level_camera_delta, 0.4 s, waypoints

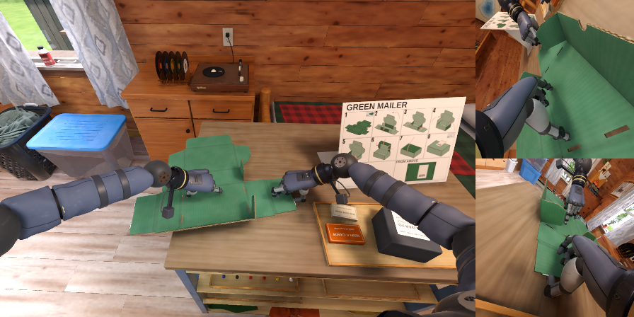R 163 626 413, -19 98 3, -98 -19 8, 33, tips 16 13 108, 16 78 108, 6 43 75, -10 41 66, -21 39 59. L -115 619 433, -3 94 33, -99 2 -17, 70, tips 14 12 121, 15 -102 124, 7 -43 74, -10 -40 66, -22 -39 59. Base. Head -12 46. Camera 632, 0 72 70, 100 0 0

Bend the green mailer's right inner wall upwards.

R493494502501500517491t501508496i500500500m500500500r500500500l500500500 L495520500497499505484t505496502i504510503m500500500r500500499l500500500 B500500500
